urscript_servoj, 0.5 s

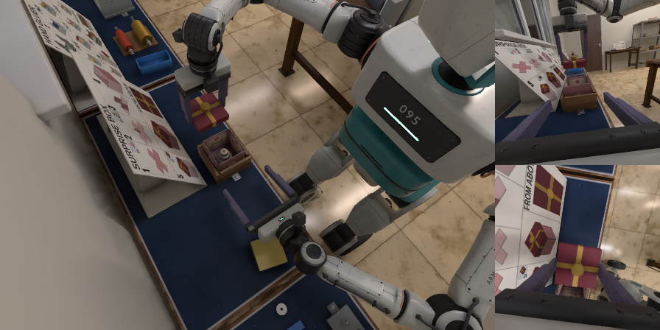R joints 97 68 -85 105 -88 100 -54, 438 -367 155, 3 -4 -100, -100 -3 -3, 98. L joints 54 28 -78 92 131 -28 102, 438 -137 85, 1 -98 -21, -100 -1 0, 128. Torso joints 266. Camera 640 96 806, -28 -35 -89, -84 55 5
servoj([1.6894, 1.1840, -1.4859, 1.8282, -1.5272, 1.7463, -0.9505]) # right
rq_move(61) # right
servoj([0.9345, 0.4900, -1.3576, 1.6038, 2.2951, -0.4950, 1.7874]) # left
rq_move(0) # left
set_torso([0.266])

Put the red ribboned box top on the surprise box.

servoj([1.7093, 1.0560, -1.5211, 1.9218, -1.5122, 1.7131, -0.7152]) # right
rq_move(70) # right
servoj([0.9376, 0.4914, -1.3587, 1.6066, 2.2948, -0.4938, 1.7909]) # left
set_torso([0.265])
